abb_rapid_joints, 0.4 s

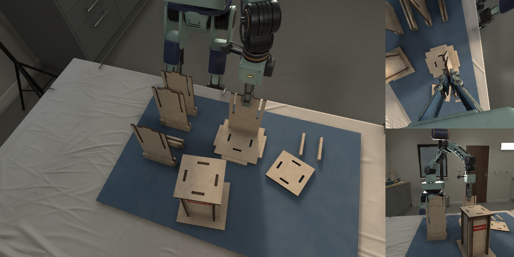R joints -50 48 -19 78 17 56 116, 497 364 206, 0 0 -100, -100 -2 0, 5. Torso joints 387. Base. Camera 1000 425 838, -47 -25 -85, -35 93 -8
MoveAbsJ [-49.7,48.5,-19.1,78.4,17.1,55.8,115.8], vmax, fine, tool0;
g_MoveTo 5.0;
Set_torso [386.5];
Set_base [0.0,0.0,0.0];

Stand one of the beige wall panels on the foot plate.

MoveAbsJ [-49.6,49.1,-18.9,78.3,17.2,55.4,115.7], vmax, fine, tool0;
g_MoveTo 0.3;
Set_base [-0.1,0.0,0.0];
